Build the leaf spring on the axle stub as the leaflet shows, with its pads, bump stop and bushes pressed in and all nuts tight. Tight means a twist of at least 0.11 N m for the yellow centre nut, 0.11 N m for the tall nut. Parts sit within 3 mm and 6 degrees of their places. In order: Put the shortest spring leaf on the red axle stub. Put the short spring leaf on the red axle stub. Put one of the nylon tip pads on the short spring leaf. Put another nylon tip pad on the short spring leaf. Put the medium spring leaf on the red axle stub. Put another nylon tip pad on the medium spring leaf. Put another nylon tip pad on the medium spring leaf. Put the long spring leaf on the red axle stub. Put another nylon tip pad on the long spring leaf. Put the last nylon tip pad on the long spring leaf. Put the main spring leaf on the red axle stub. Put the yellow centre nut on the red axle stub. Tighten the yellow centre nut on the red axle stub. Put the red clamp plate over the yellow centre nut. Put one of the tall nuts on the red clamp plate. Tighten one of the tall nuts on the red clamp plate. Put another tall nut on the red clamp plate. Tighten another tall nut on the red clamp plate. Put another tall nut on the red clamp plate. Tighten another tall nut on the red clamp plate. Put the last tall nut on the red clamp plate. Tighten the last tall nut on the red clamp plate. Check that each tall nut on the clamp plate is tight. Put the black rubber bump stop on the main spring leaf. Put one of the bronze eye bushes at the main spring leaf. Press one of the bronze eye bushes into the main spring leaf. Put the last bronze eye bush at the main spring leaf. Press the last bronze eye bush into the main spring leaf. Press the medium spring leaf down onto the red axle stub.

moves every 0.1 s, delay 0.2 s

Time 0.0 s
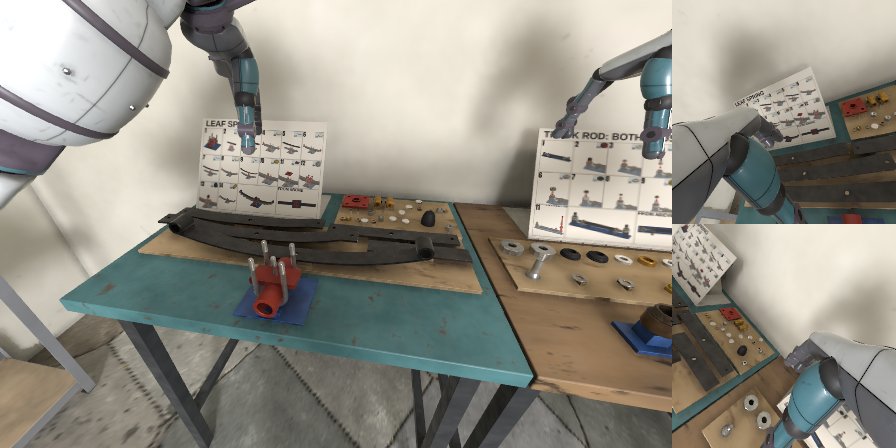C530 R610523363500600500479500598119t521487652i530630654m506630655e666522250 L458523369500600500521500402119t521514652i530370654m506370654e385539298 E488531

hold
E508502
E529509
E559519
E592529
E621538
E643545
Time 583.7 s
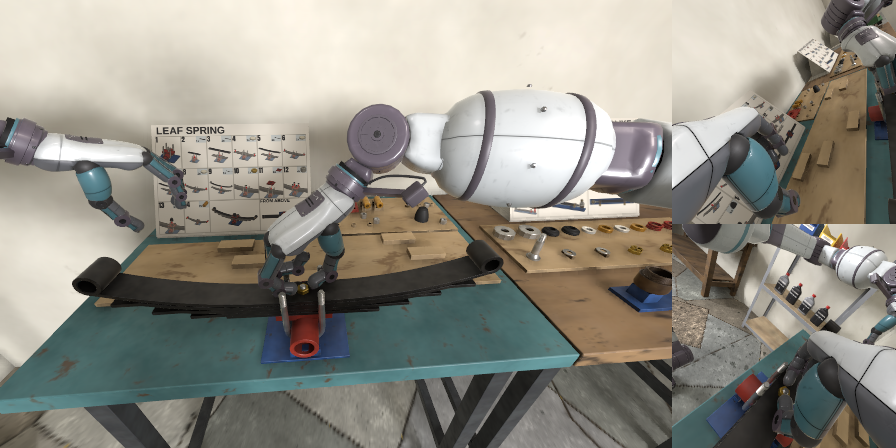C531 R482574325493600498408493462006t524539633i527577635m509554593e616524309 L412555356519597518431526432057t521481653i530403655m506404655e329522232 E496531

Rt500501500i500496500
Rt500498500i500495500
Rt500505497i501495497m500500498
Rt501513494i502489494m500499496
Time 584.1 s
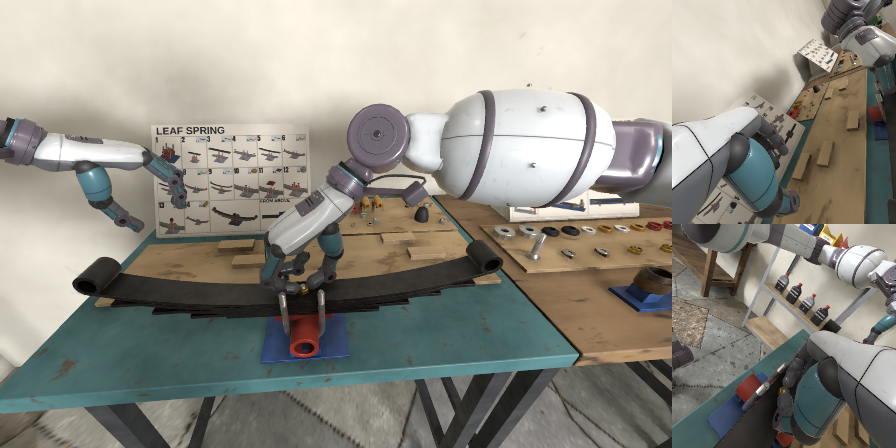C531 R482574325493600498408493462002t524541633i527575635m509554593e616523309 L412555356519597518431526432057t521481653i530403655m506404655e329522232 E496531

Rt502518491i503485490
Rt502515493i503486492m500500496
Rt501511495i502489494m500500496
Rt500507497i501493496m500500496
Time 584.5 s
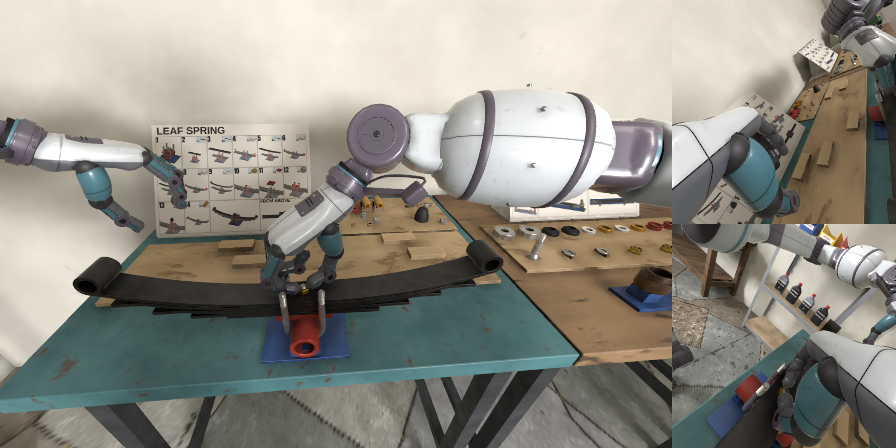C531 R482574325493600498408493462001t525542633i527574636m509554589e616523309 L412555356519597518431526432057t521481653i530403655m506404655e329522232 E496531

R500501500499504500500m500500496
R500500500499511500500m500500496e506490494
R500500500500517500500t501508497i502492496m500500496
R500500500500519500500t502510496i502490495m500500496
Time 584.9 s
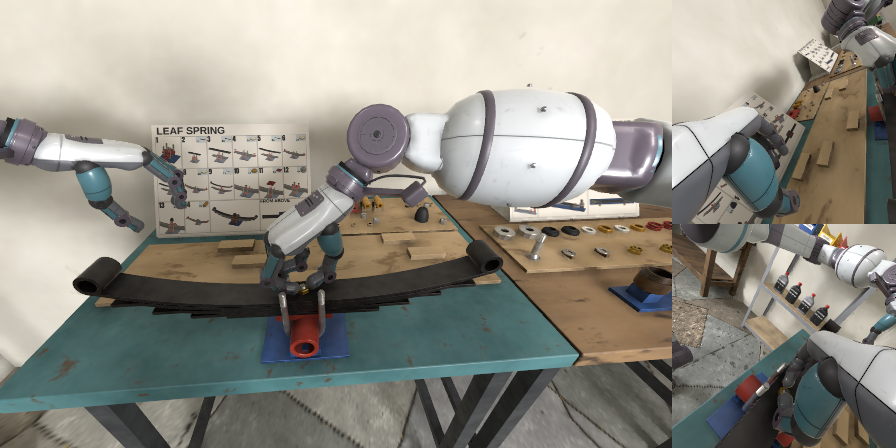C531 R482574325493600497407493464002t524542633i527574635m509554585e616523309 L412555356519597518431526432057t521481653i530403655m506404655e329522232 E496531

R501500500500519500500t502508497i502492496m500501497
R501500500500519500500t502510496i501490495e510481488
R501501499501520500500t503512495i502489494m500502499
R501501499501520500500t504514493i502487493
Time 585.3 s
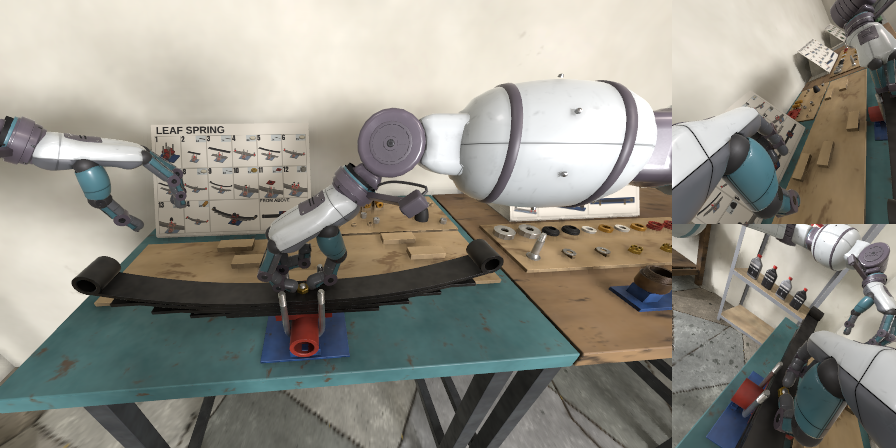C531 R482573325493600499401493489002t523541633i527574635m509554580e620517304 L412554356519596518431526432057t521481653i530403655m506404655e329522232 E496531

R501501499500519500500t505516492i503486492
R501502499500519500500t506517491i503484491e502480492
R501502498500515500500
hold
